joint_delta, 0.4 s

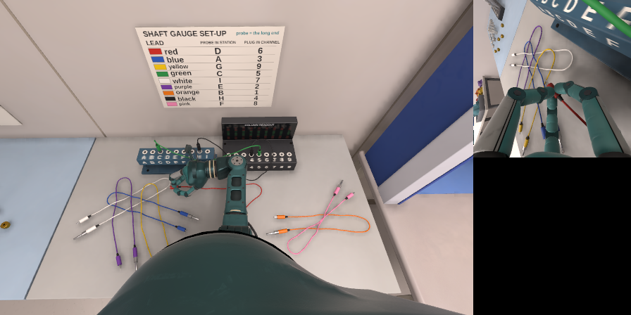R joints 13 19 65 89 -96 85, 498 130 923, 8 76 -65, -8 -64 -76, 4, tips 0 -4 146, 11 7 151, -12 7 151. Torso joints 752. Base. Camera 100 -14 1635, 55 -11 -83, -20 -98 0

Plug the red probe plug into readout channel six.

R500497524504499521496t500500500i485492491m515491491 B500500500
